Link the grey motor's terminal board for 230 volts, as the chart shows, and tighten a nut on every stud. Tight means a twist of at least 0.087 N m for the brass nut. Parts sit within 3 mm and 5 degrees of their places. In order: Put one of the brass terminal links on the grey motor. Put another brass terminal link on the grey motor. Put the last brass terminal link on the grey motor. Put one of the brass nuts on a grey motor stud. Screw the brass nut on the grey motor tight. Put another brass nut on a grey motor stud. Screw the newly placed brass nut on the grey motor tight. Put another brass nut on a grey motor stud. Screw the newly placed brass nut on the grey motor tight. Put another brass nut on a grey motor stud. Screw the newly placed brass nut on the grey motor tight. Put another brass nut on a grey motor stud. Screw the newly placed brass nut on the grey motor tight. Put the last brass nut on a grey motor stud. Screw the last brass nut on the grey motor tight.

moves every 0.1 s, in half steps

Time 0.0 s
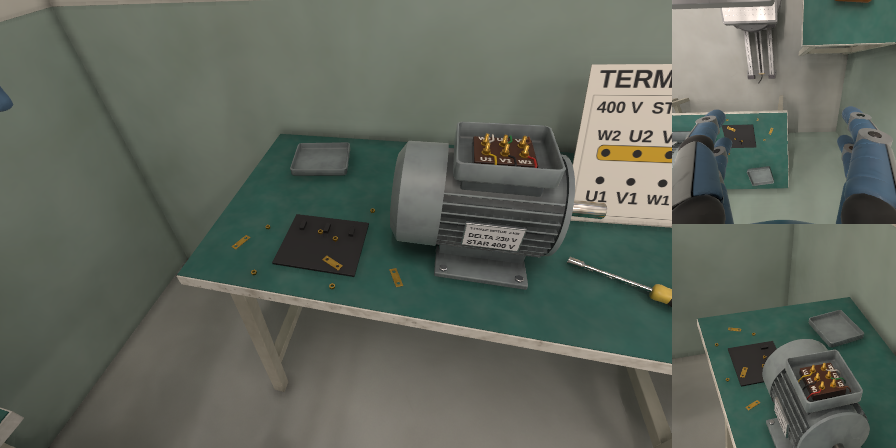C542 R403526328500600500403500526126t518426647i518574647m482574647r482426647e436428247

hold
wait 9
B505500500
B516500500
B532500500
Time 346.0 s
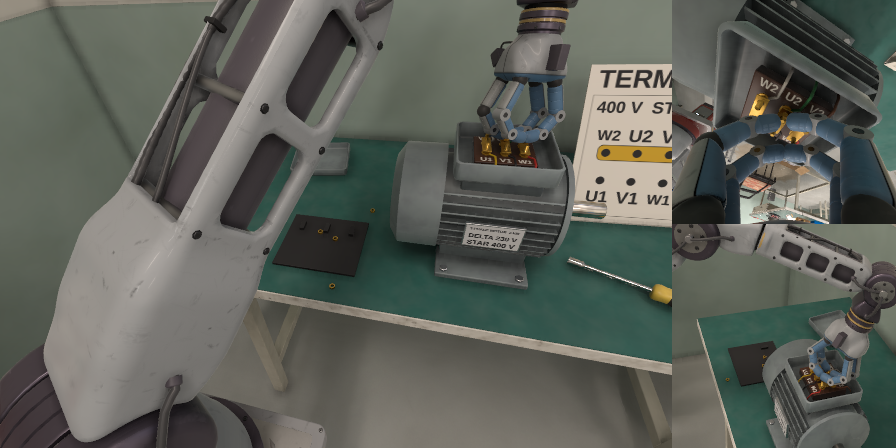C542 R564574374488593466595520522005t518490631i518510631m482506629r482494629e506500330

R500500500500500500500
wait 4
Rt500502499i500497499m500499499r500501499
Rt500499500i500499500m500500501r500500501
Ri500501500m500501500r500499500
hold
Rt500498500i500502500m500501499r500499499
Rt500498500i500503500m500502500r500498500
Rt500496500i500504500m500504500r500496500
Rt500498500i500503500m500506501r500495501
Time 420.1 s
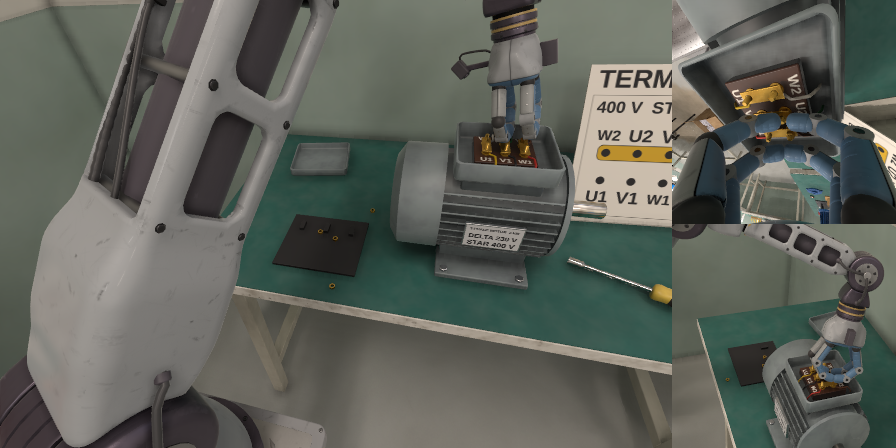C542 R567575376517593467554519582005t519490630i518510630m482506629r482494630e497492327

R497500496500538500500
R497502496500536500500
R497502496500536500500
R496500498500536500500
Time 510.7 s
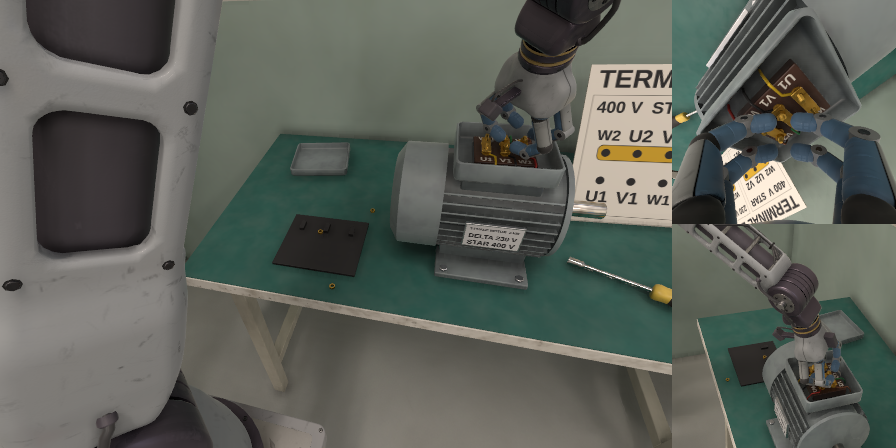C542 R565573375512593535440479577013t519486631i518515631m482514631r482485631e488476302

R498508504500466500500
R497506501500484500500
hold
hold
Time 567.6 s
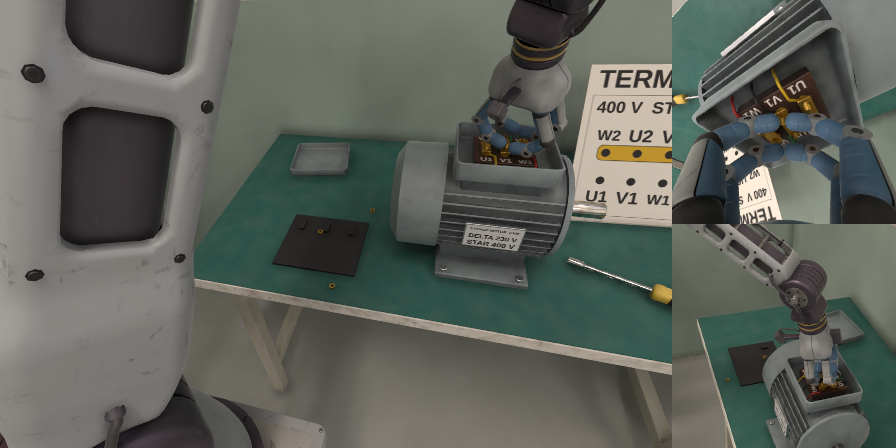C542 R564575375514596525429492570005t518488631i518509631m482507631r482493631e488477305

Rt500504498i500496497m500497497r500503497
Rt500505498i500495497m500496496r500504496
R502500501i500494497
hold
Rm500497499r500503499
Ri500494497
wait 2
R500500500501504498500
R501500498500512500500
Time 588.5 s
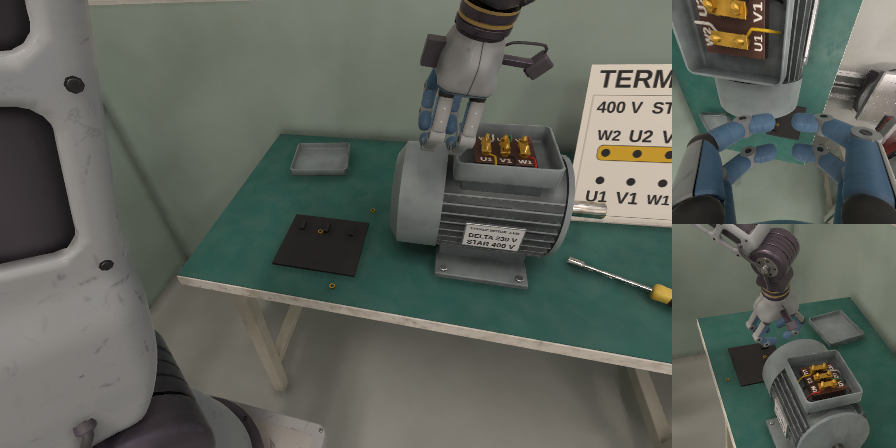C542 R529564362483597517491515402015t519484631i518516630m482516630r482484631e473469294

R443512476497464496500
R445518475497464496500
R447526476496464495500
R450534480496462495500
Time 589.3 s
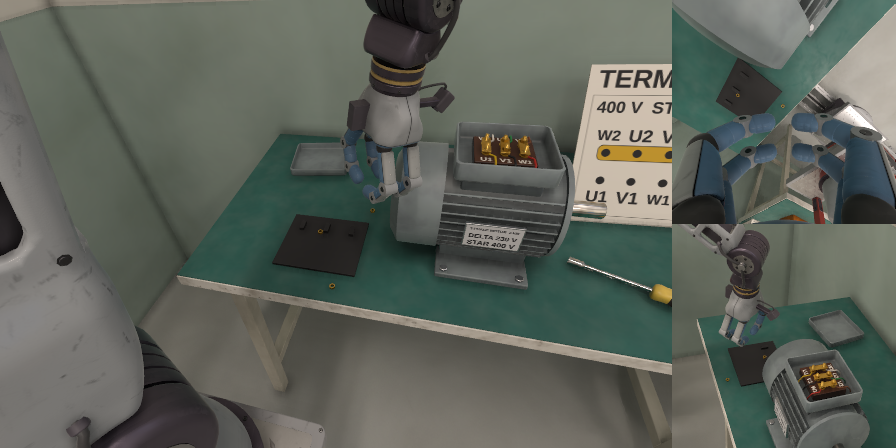C542 R507578353485599503545510411015t519484631i518516630m482516630r482484631e464467290

R464552490500464496500
R464552490500464496500
R463554489500462496500
R465554488500462496500
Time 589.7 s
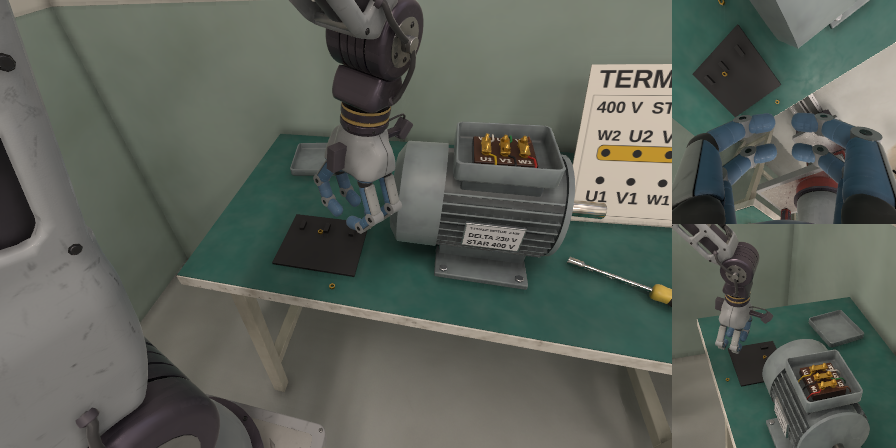C542 R499590351488599500568508427015t519484631i518516630m482516630r482484631e463467292

R467556489501464494500
R471558491501464494500
R474560493501464494500
R478562495503464495500
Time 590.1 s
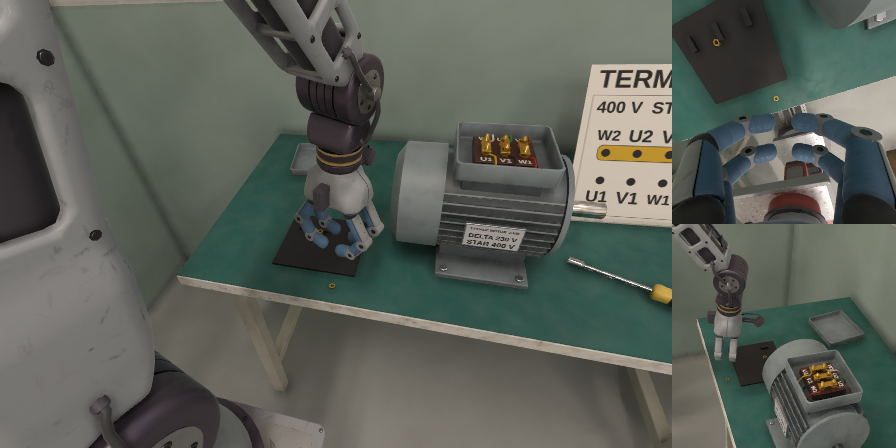C542 R493602349493600497585505448015t519484631i518516630m482516630r482484631e465469298

R480562496503464495500
R486562497502464496500
R488564496504462497500
R491560495505466496500
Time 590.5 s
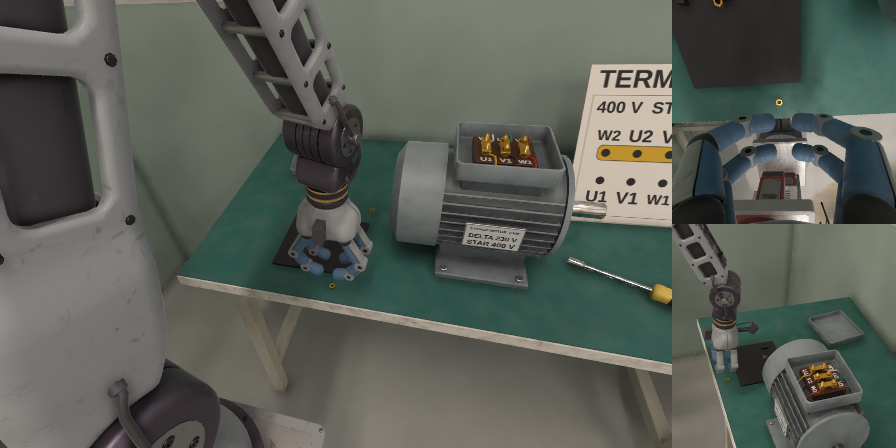C542 R489616348496600498597503474015t519484631i518516630m482516630r482484631e468472307

R493554496505470496500
R495546497502474496500
R496538498502478496500
R498530499503484499500
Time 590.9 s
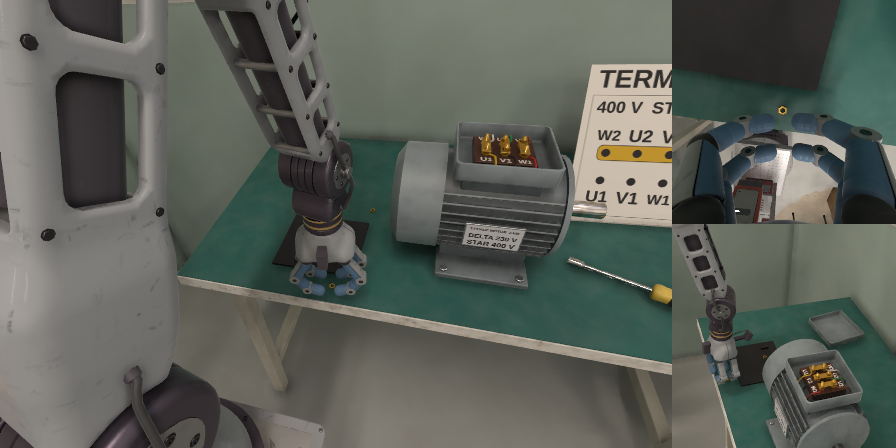C542 R488626347500600499600500494015t519484631i518516630m482516630r482484631e472476316

R500522500503488499500
R500512500
hold
R500500500500500500500
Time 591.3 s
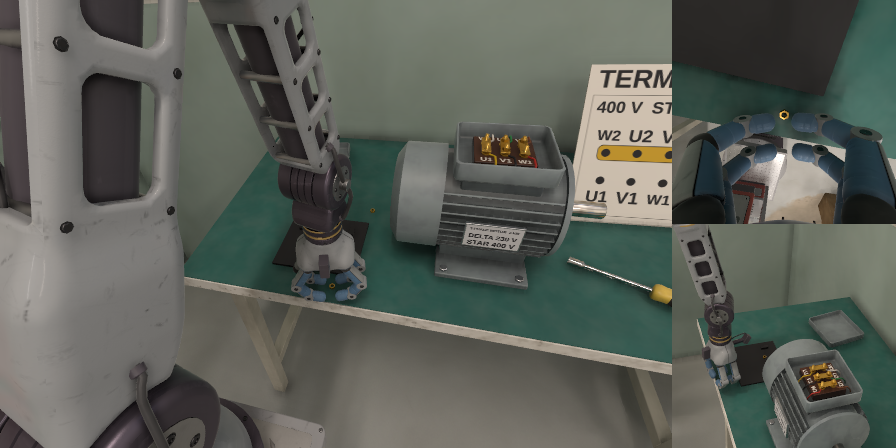C542 R488629347500600500600500500015t519484631i518516630m482516630r482484631e473478319

hold
hold
R500506500500504500500
R500512500500510500500
R501516498500512500500
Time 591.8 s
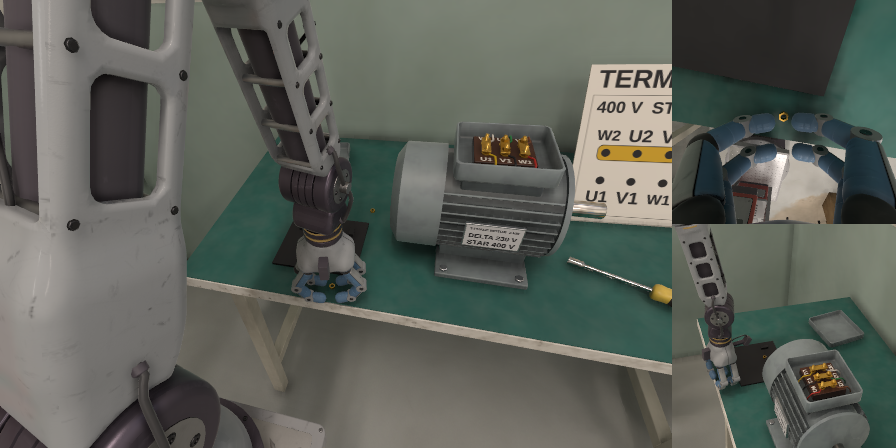C542 R488631347500600500600500495015t519484631i518516630m482516630r482484631e474478320

R501516498500512500500
R498512499
hold
R500500500
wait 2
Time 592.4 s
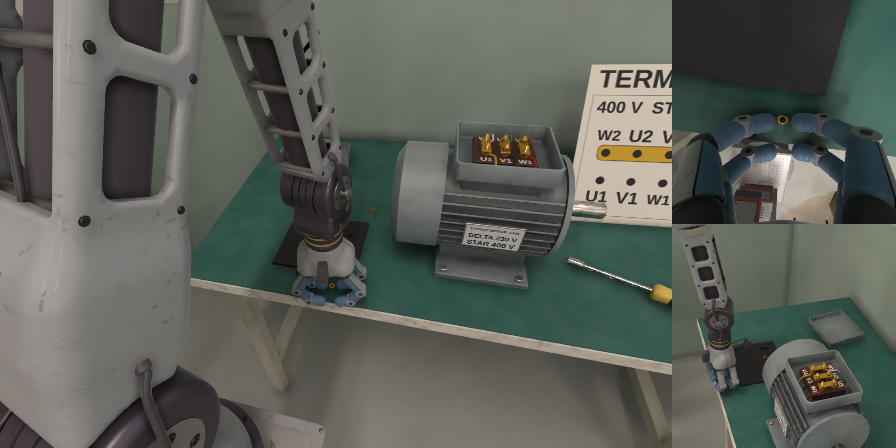C542 R488633347500600500600500491015t519484631i518516630m482516630r482484631e475480322

R500502500
hold
R500502500
hold
R500502500
R500502500
R500502500
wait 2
Rt500503500i500498500m500498500r500502500
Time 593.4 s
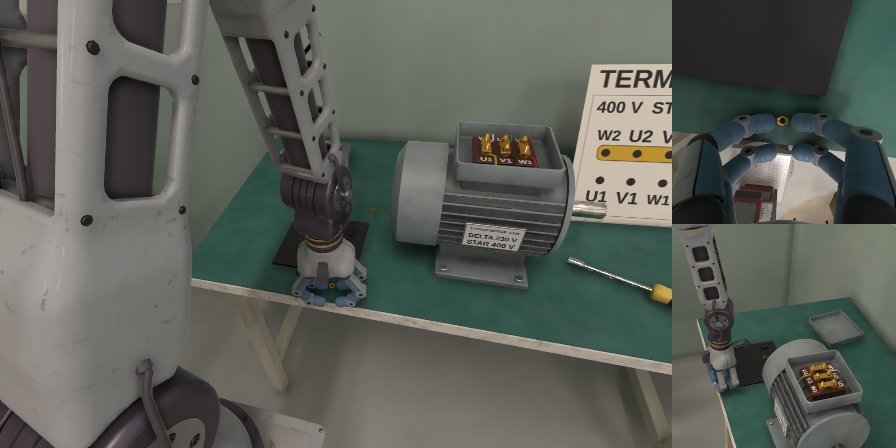C542 R488633347500600500600500491015t519484630i518516630m482516630r482484630e476480323

Rt500506500i500495500m500495500r500505500
hold
R500502500i500496500m500496500r500505500
Rt500498500i500500501m500496500r500505500
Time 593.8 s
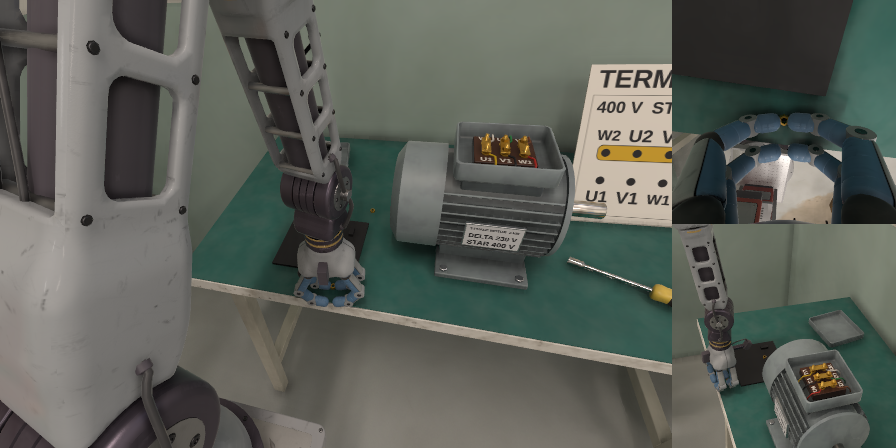C542 R488633347500600500600500491006t519489630i518512630m482511630r482489630e476480323

Ri500501500m500496500r500505500
Rm500496500r500505500
Rm500496500r500504500
Rt500501500i500499500m500499500r500501499
Rt500503499i500495498m500497498r500504497
Rt500504499i500494498m500496498r500505497
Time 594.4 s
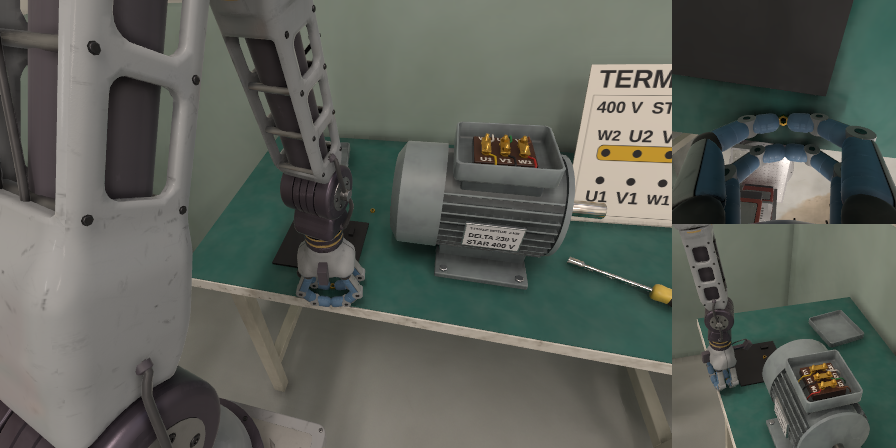C542 R488634347500600500600500491006t519489630i518511630m482507630r482494630e476480323

R500502500m500496498
Rt500503499m500496498
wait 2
R500496500
R500492500
R498488499
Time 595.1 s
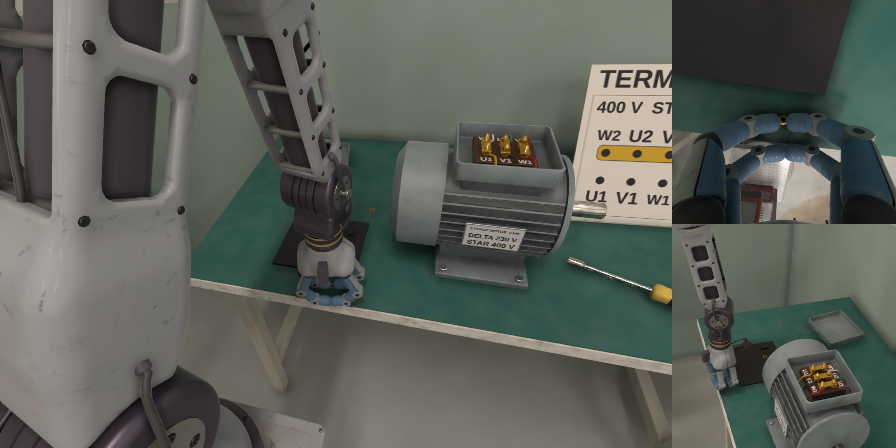C542 R488633347500600500600500491005t519489630i518510630m482507630r482495630e475480322

R500484500
R500482500
R500482500
R500482500
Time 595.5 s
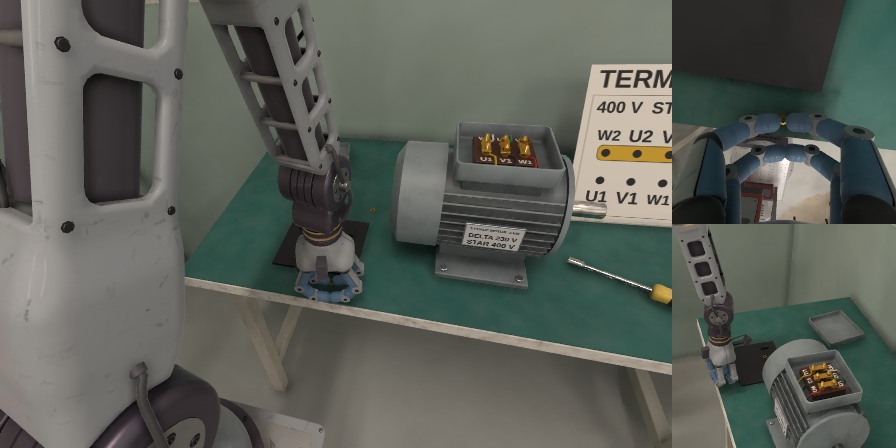C542 R488629347500600500600500491005t519489630i518510630m482507630r482495630e473477318

R500484500
hold
R501498503
hold
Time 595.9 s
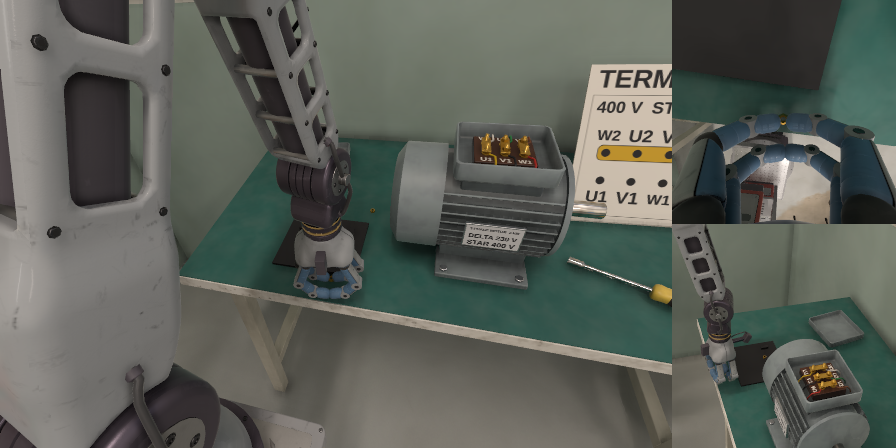C542 R488627347500600500600500491005t519489630i518510630m482507630r482495630e472476317

R500500500
hold
R500496500
R500490500
R500486500
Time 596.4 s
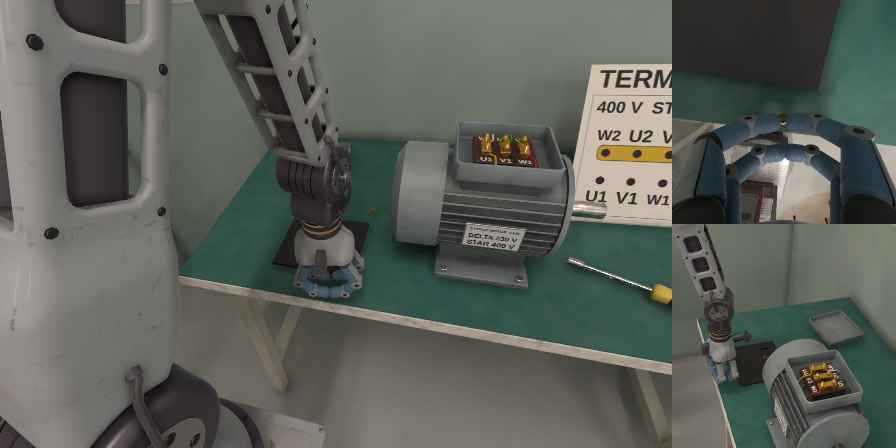C542 R488626347500600500600500491005t519489630i518510630m482507630r482495630e472476316

R500484500
R500480500
R500474500
R500470500500502500500
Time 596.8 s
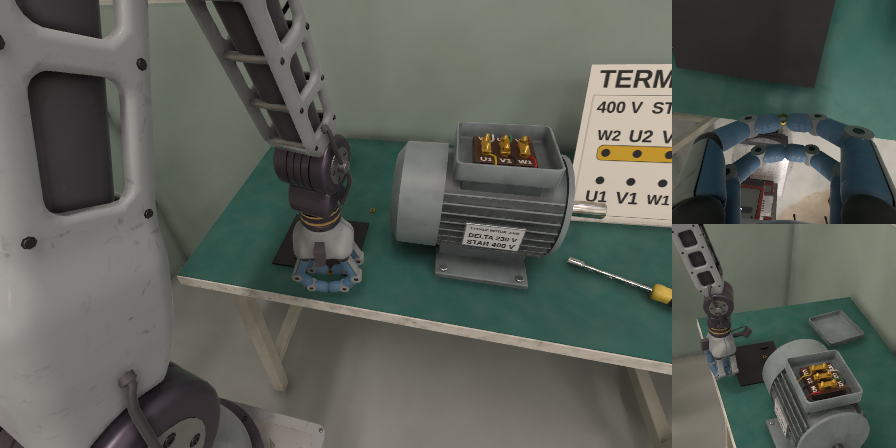C542 R488622347500600500600500491005t519489630i518510630m482507630r482495630e469473311

R502468501
R502466501
R502466501
R502466501
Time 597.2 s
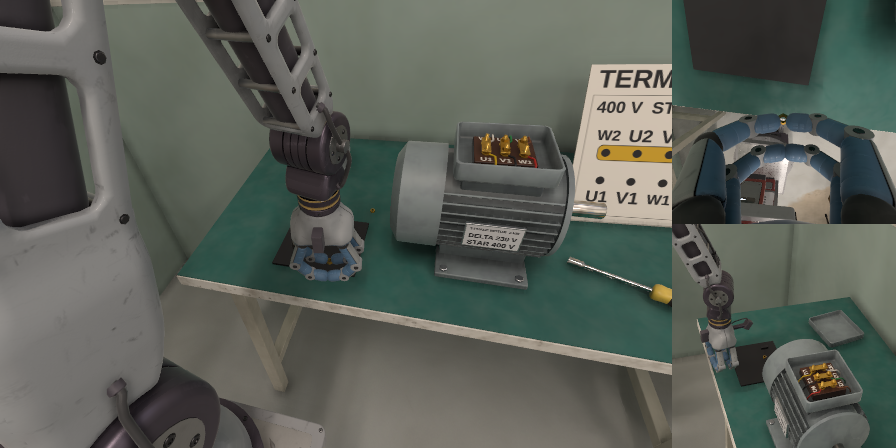C542 R489614347500600500600500490005t519489630i518510630m482507630r482495630e466470304

R504464502
R505464503
R505466503
R505466503
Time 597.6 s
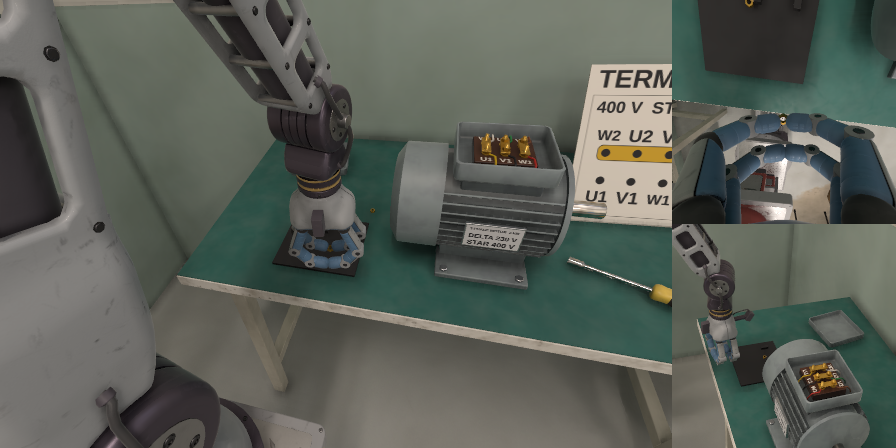C542 R489607348500600500600500490005t519489630i518510630m482507630r482495630e463468298

R505466503
R507466504
R509466505500502500500
R512466504
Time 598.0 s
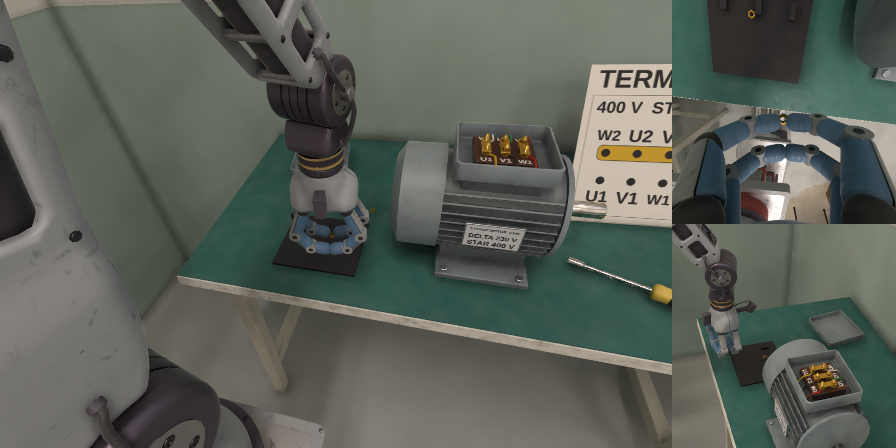C542 R491599349500600500599500490005t519489630i518510630m482507630r482495630e460467292

R512466504
R512466504
R512466504
R512466504
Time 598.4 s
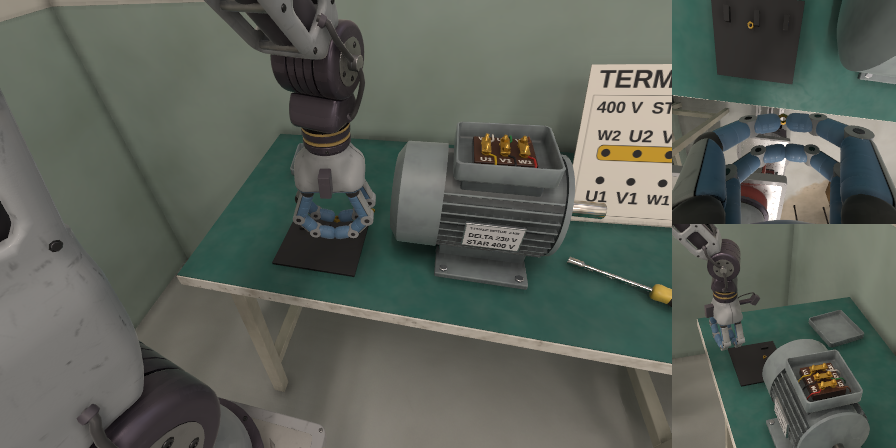C542 R493592349500600500599500489005t519489630i518510630m482507630r482495630e458466288

R512466507
R512468507
R514468508
R515468506
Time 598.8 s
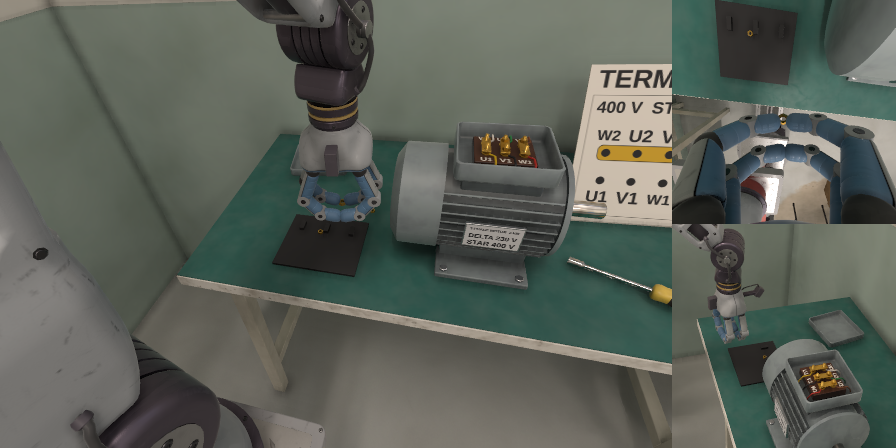C542 R496585351500600500599500489005t519489630i518510630m482507630r482495630e457466285

R517470507500502500500
R520472506
R523472508
R523474508
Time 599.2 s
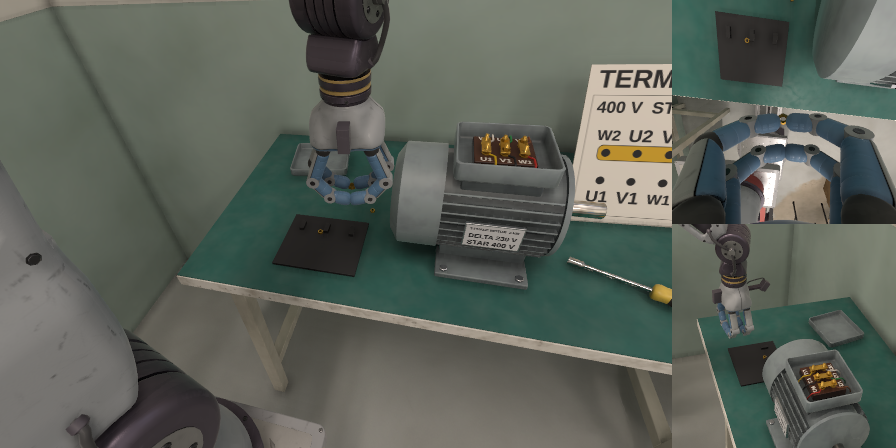C542 R500578352500600501599500488005t519489630i518510630m482507630r482495630e457466284

R522476510
R522478510
R525478509
R527480510
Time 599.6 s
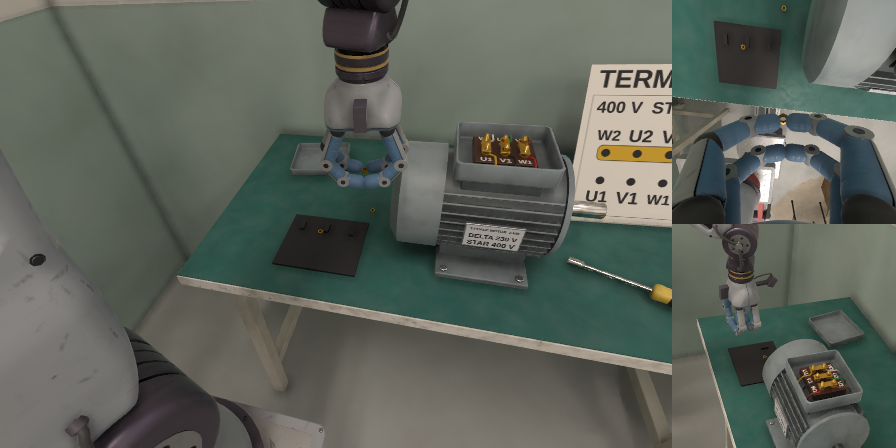C542 R505573354500600501599500488005t519489630i518510630m482507630r482495630e458466285

R526484511
R527484512
R530486512498502499500
R530486512
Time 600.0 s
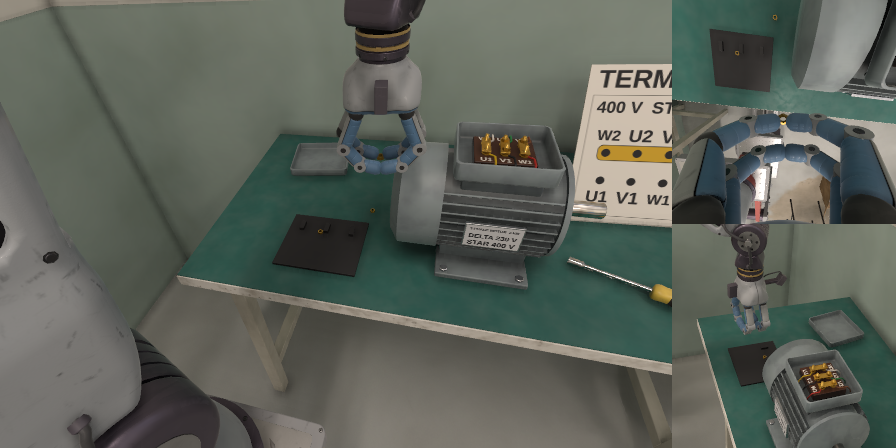C542 R511570356500600500599500488005t519489630i518510630m482507630r482495630e460466288

R529486513
R530486512
R531486510
R533488511
